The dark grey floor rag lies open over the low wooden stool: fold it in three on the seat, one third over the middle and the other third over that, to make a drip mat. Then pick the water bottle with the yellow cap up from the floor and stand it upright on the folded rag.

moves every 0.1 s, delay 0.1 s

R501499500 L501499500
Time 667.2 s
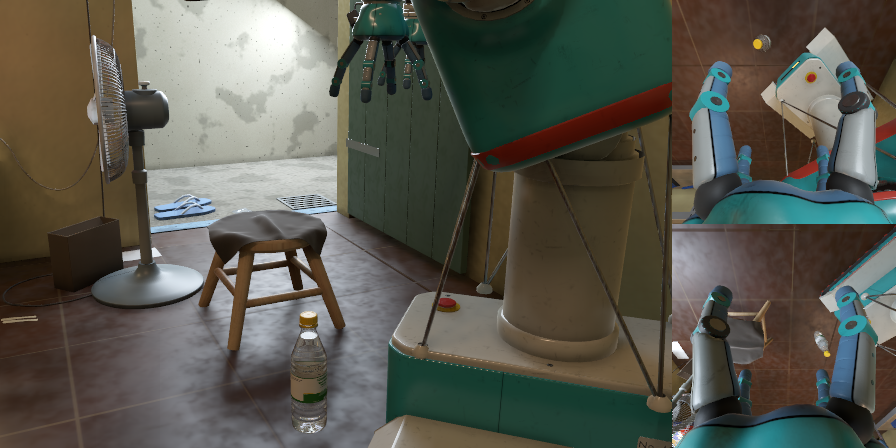C516 R543520587500600499467499406126t500427623i572500623m500572623r428500623e608482616 L517518492499600500533500594126t500573623i573500623m500427623r427500623e462475449

R501502500e500506500 L500502500
R500510500e497517501 L500510500e497515502
R500517500500500499500e495527501 L500517500500500499500e496524505
R500517500e496530501 L501517500e496525506
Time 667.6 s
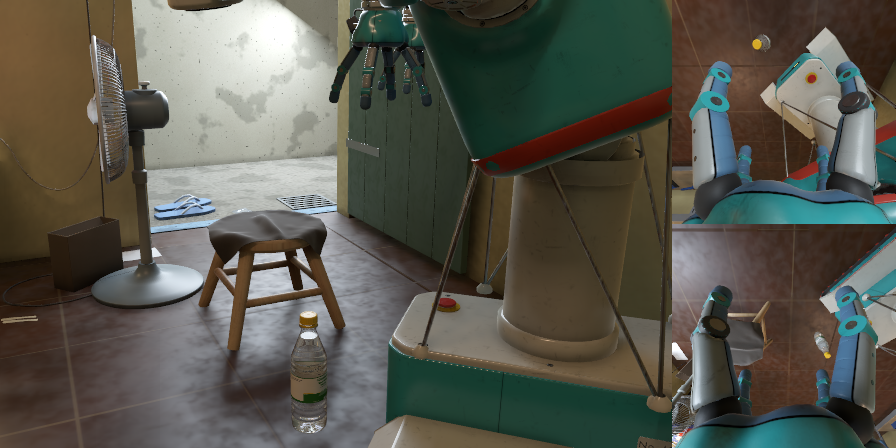C516 R543524587500600499467499406126t500427623i572500623m500572623r428500623e607485616 L517521492500600500533500594126t500573623i573500623m500427623r427500623e461478449

R501511499500500501500e498522500 L501511499500500501500e497518506
R501503499e503506500
Re503496500
hold
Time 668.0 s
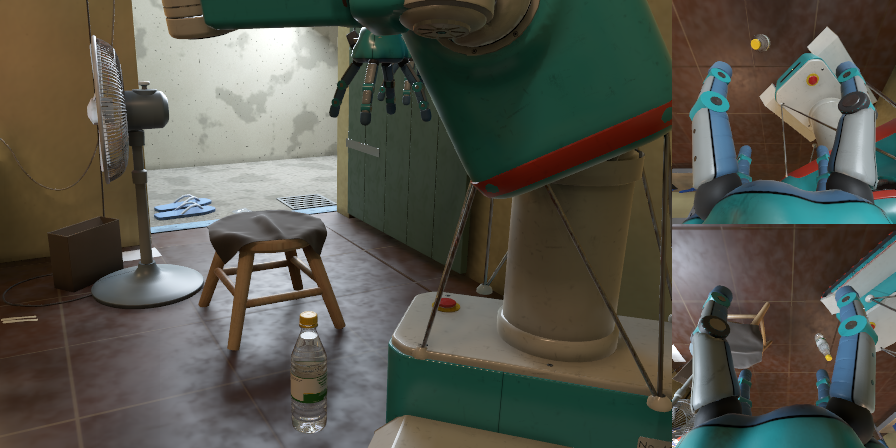C516 R543528587500600499467499406126t500427623i572500623m500572623r428500623e607494616 L517526492500600500533500594126t500573623i573500623m500427623r427500623e460485452

hold
hold
R483513505t500504500i496500500m500496500r504500500e490479503
R466528511t500510500i491500500m500491500r509500500e476461507
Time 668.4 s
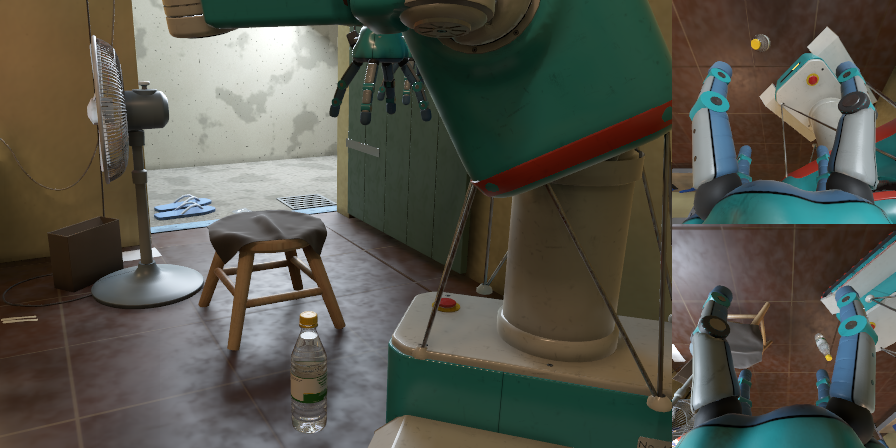C516 R542529587499600499467499406126t500428623i572500623m500572623r428500623e607493616 L517526492500600500533500594126t500573623i573500623m500427623r427500623e460485451

R460534513t500509503i487500504m500487504r513500504
R460534512t500501500i499500500m500499500r501500500
R464528512501500501500t500501499i498500499m500498499r502500499
R470523512t500500498i501500498m500501498r499500498e442434483
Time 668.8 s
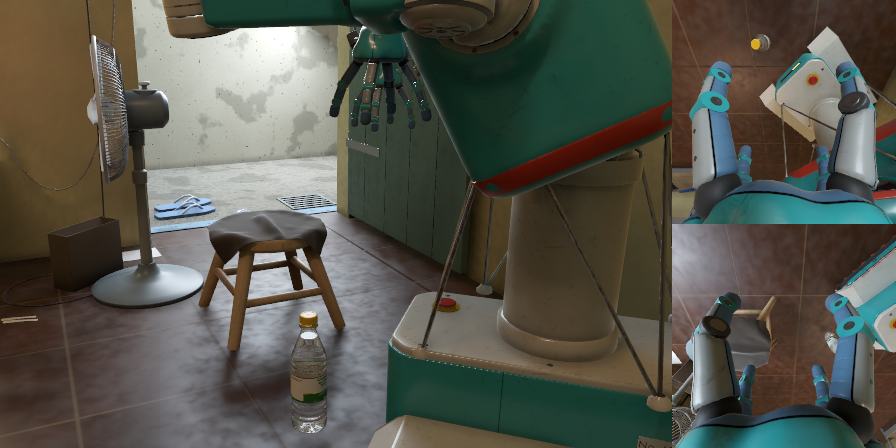C516 R525544592501600499467499406115t500435625i564500625m500564625r436500625e593473618 L517526492500600500533500594126t500573623i573500623m500427623r427500623e460485452

R471523511t500502499i499500499m500499499r501500499e441454480
R466528510500499501500t500506501i492500501m500492501r508500501
R461532511t500520502i472500501m500472501r528500501
R459534511t500505501i493500501m500493501r507500501e448518489
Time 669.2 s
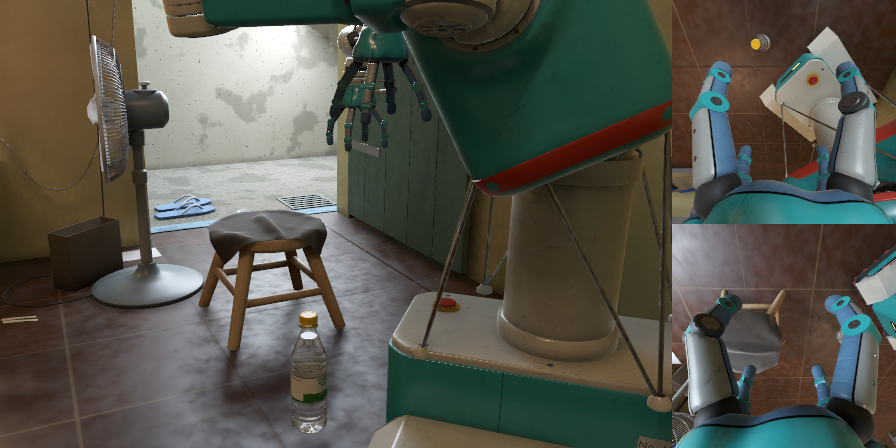C516 R511555598501600500467500406107t500439624i559500624m500559624r441500624e566452610 L517526492500600500533500594126t500573623i573500623m500427623r427500623e460485451

R459533512t500513499i482500499m500482499r518500499e459533495
R460533512t500489498i515500498m500515498r485500498
R461532511e468538492
R466528509e484545499
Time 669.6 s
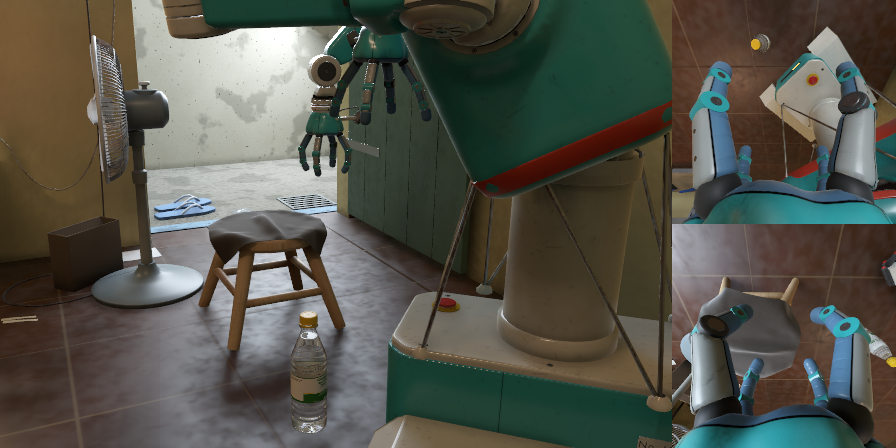C516 R493571603501600500467500406091t500446624i550500625m500550625r450500625e545463606 L517526492500600500533500594126t500573623i573500623m500427623r427500623e460485452

R482516508500500501500e498534504
R494504504t500499500e502514503
R499498501
hold
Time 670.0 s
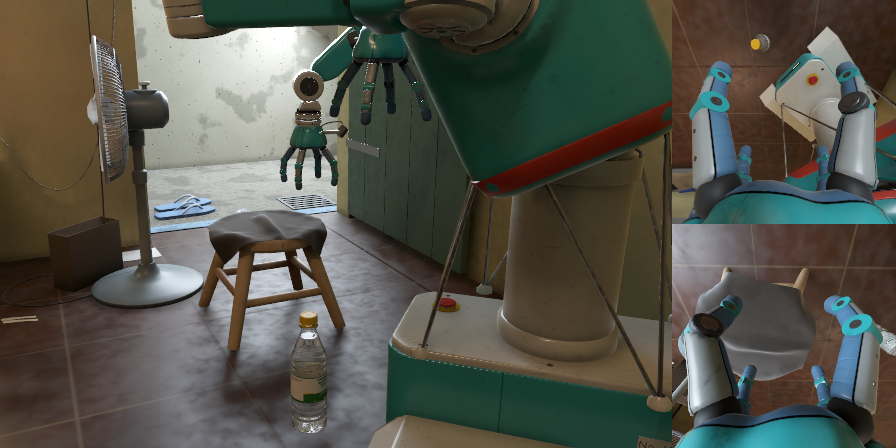C516 R486577606500600500467500405110t500438623i561500623m500561623r439500623e541476606 L517526492500600500533500594126t500573623i573500623m500427623r427500623e460485452

hold
hold
hold
hold
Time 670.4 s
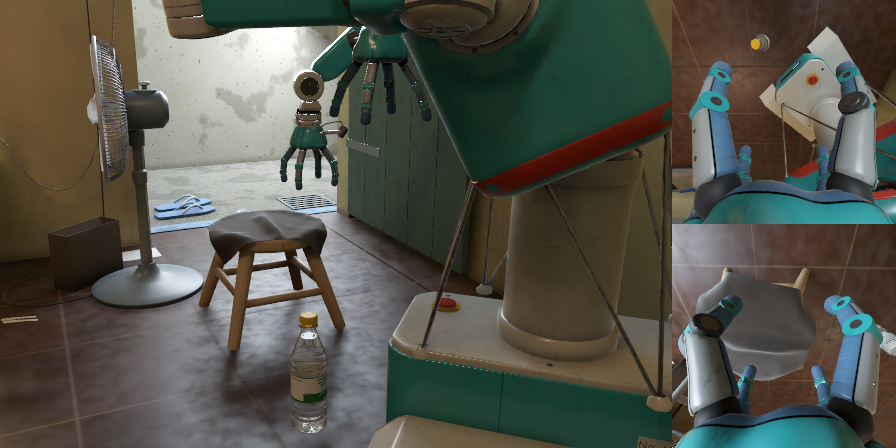C516 R486577606500600500467500405110t500438623i561500623m500561623r439500623e541476606 L517526492500600500533500594126t500573623i573500623m500427623r427500623e460485452

R501497500
hold
hold
hold
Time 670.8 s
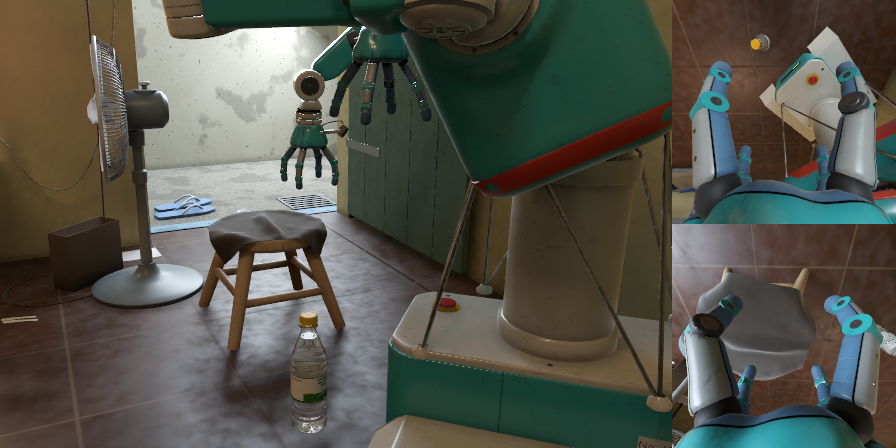C516 R486577606500600500467500405110t500438623i561500623m500561623r439500623e541476606 L517526492500600500533500594126t500573623i573500623m500427623r427500623e460485452

R501500500
R501502500
hold
hold
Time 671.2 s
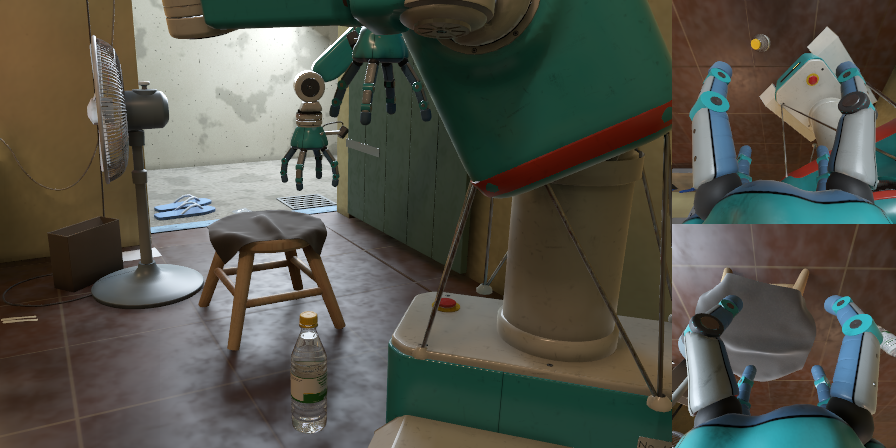C516 R486577606500600500467500405110t500438623i561500623m500561623r439500623e541476606 L517526492500600500533500594126t500573623i573500623m500427623r427500623e460485452

hold
hold
hold
hold
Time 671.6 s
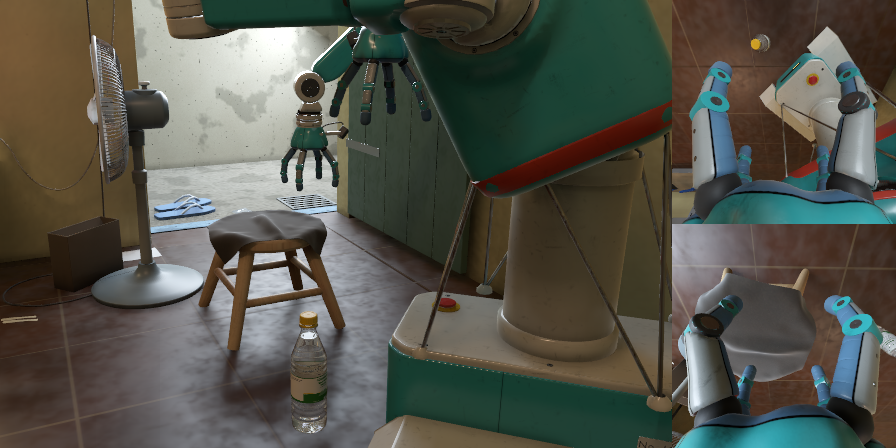C516 R486578606500600500467500405110t500438623i561500623m500561623r439500623e541477606 L517526492500600500533500594126t500573623i573500623m500427623r427500623e460485452

hold
R501499500500500501500
R502500500
hold
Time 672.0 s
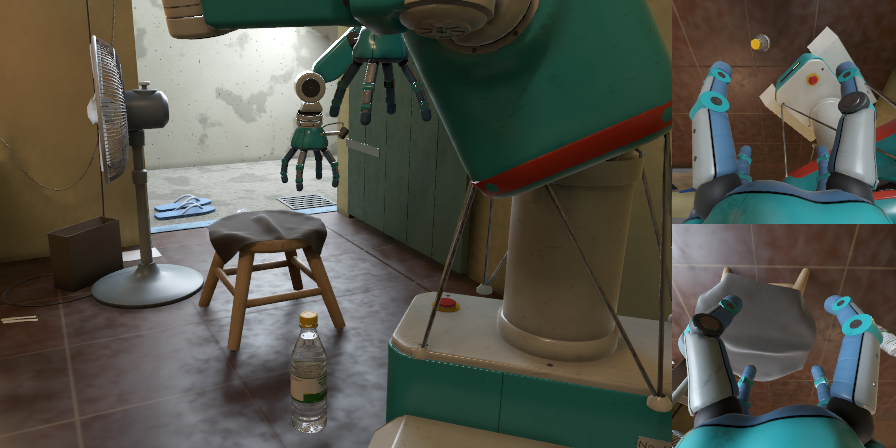C516 R487578606499600500467500405110t500438623i561500623m500561623r439500623e541477606 L517526492500600500533500594126t500573623i573500623m500427623r427500623e460485452

hold
hold
R501499500
R501500500
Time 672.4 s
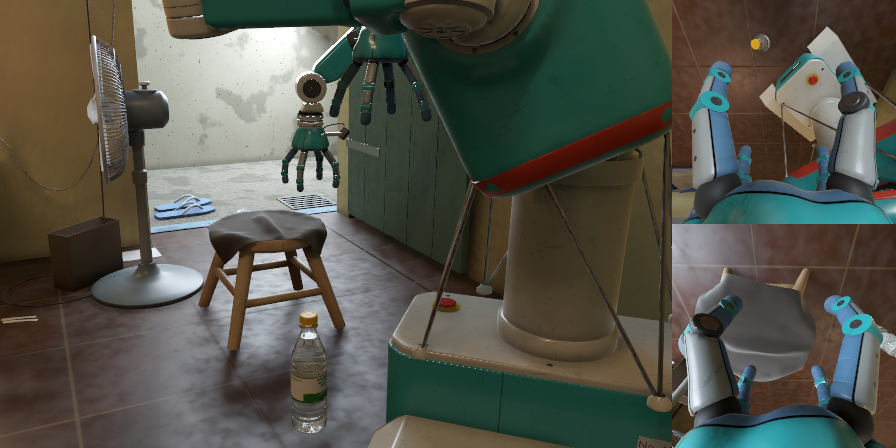C516 R487578606499600500467500405110t500438623i561500623m500561623r439500623e542477606 L517526492500600500533500594126t500573623i573500623m500427623r427500623e460485452

hold
hold
hold
R500499499500501500500
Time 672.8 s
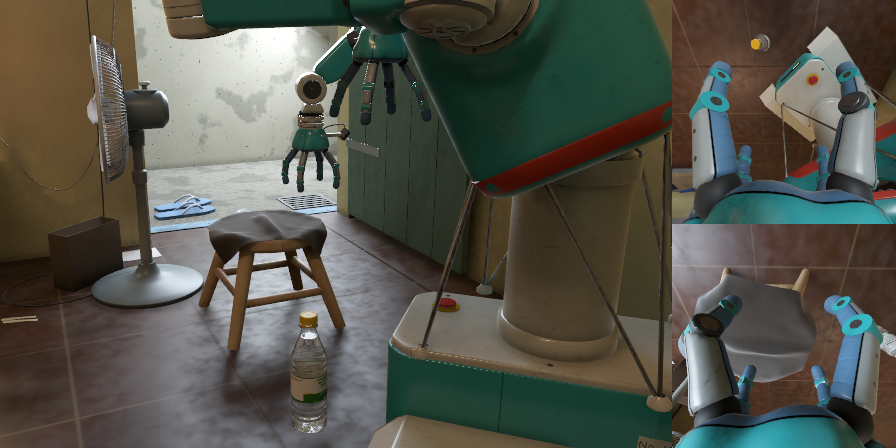C516 R487578606499600500467500405110t500438623i561500623m500561623r439500623e542477606 L517526492500600500533500594126t500573623i573500623m500427623r427500623e460485452

hold
hold
R501498500
hold
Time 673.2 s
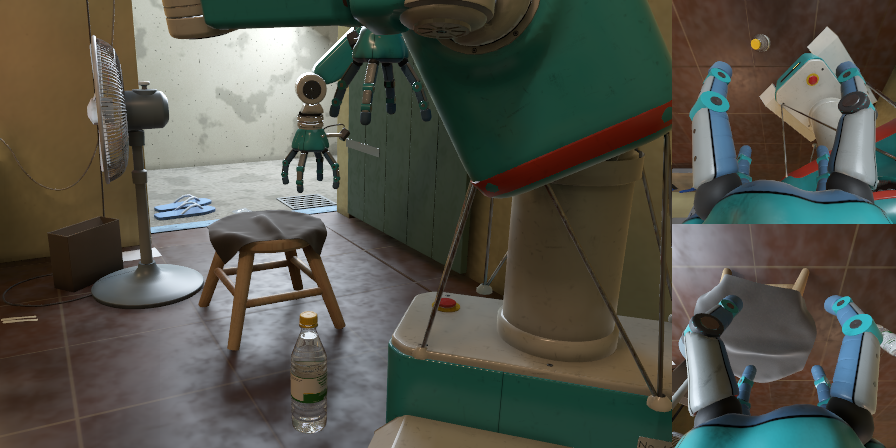C516 R487579606499600500466500406110t500438623i561500623m500561623r439500623e541477606 L517526492500600500533500594126t500573623i573500623m500427623r427500623e460485452

hold
Ri501500500r499500500
Rt500498500i506500499m500502500r494500499
Rt500495500i516500496m500506500r484500496
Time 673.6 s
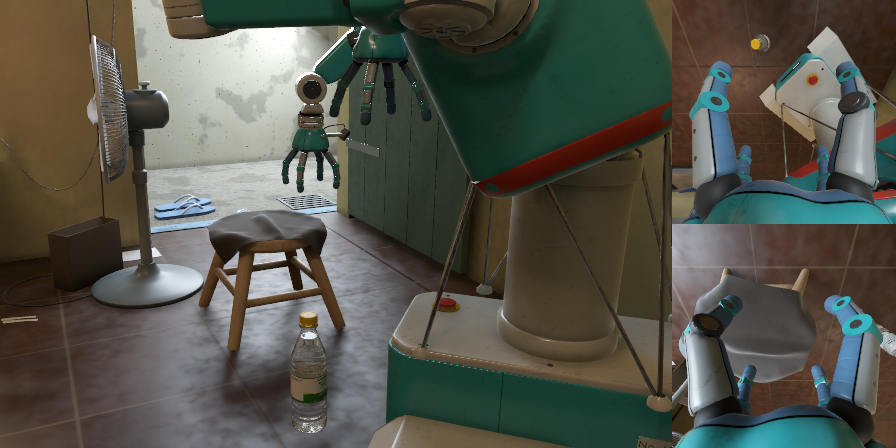C516 R487578606499600500467500406110t500438623i561500623m500561623r439500623e542477606 L517526492500600500533500594126t500573623i573500623m500427623r427500623e460485452

Rt500491500i527500491m500509500r473500491
Rt500492500i527500488m500509500r473500488
Rt500494500
Ri510500492r492500493
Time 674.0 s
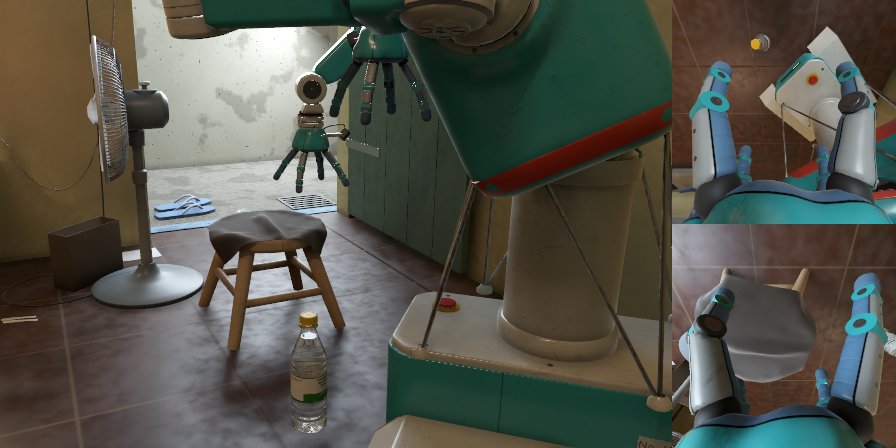C516 R487578606499600500467500406126t500429623i589500614m500571623r410500614e542477606 L517526492500600500533500594126t500573623i573500623m500427623r427500623e460485452

hold
Rr497500497
R502498501499502501500t500505500m500496500r496500496
R509496506495509506500t500512500m500488500
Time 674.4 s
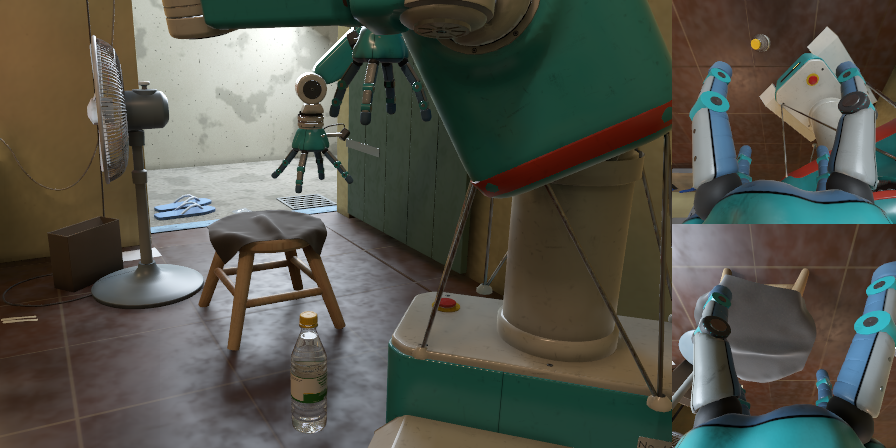C516 R487578606499600500466499406126t500427623i596500609m500572623r408500613e542477606 L517526492500600500533500594126t500573623i573500623m500427623r427500623e460485452

R518494511491517511500e531490516
R522492514489521514500t500510499m500490499e539487517
R522492514488522514500t500507499m500490499e539490515
R523493515488522514500t500506500m500489500e538494513
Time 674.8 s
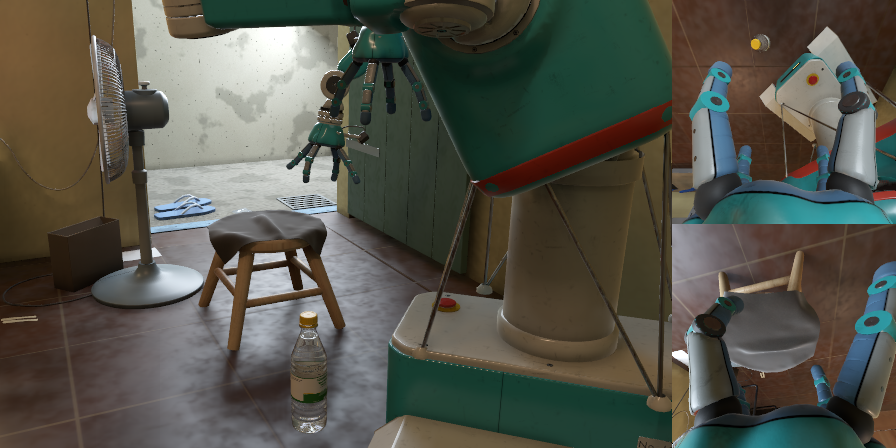C516 R494576610481598489445480419105t500441623i596500608m500559623r408500612e553473612 L517526492500600500533500594126t500573623i573500623m500427623r427500623e460485451

R522494514488521513500t500505500m500488500e537495510
R520494512489518512500t500506500m500488500
R517494509491515511500t500507500m500488500
R515494508492514509500t500508500m500488500
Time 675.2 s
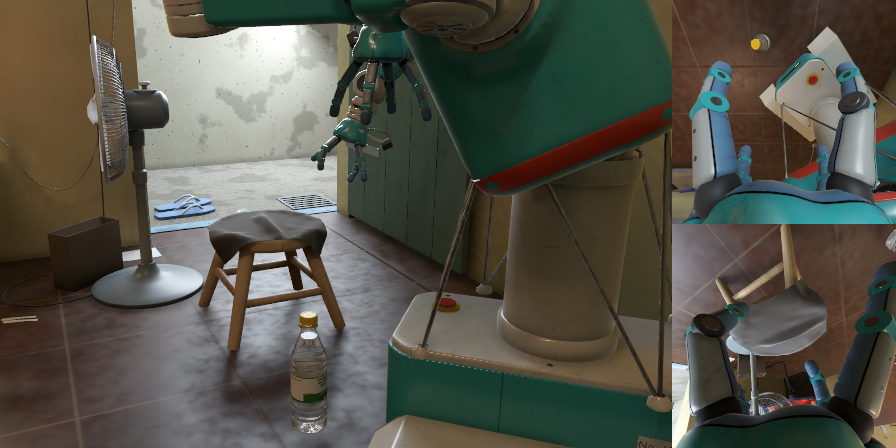C516 R502574616459589482430457443084t500448623i596500608m500545623r408500612e569471616 L517526492500600500533500594126t500573623i573500623m500427623r427500623e460485451

R510495506495510505500t500508500m500488500
R504496502498504502500t500508500m500488500
Rt500508500m500488500
Rt500512500m500495500
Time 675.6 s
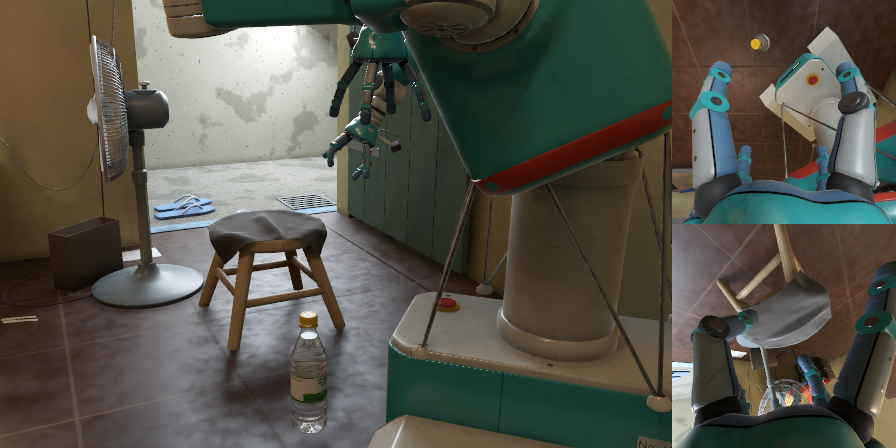C516 R506573618451585482427449454061t500457623i596500608m500532623r408500612e575470617 L517526492500600500533500594126t500573623i573500623m500427623r427500623e460485451

Rt500512500m500495500
Rt500512500m500497500
Rt500503499m500492498
Rt500511496i496500503m500479492r498500498
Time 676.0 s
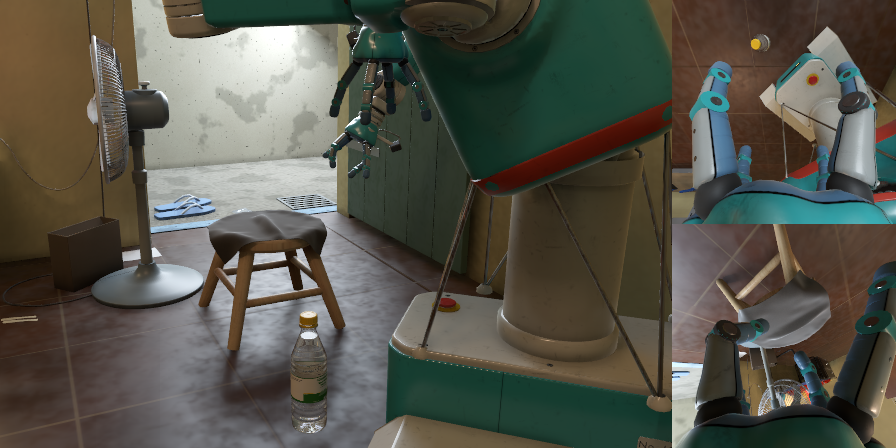C516 R506573618451585482427449454042t500471623i596500608m500526623r408500612e575470617 L517526492500600500533500594126t500573623i573500623m500427623r427500623e460485451

Rt500495501i496500504m500501501r499500499
Rt500487503i492500506m500516505r503500502
Rt500472506i487500509m500537508r509500506
Rt500466502i483500511m500540503r511500507
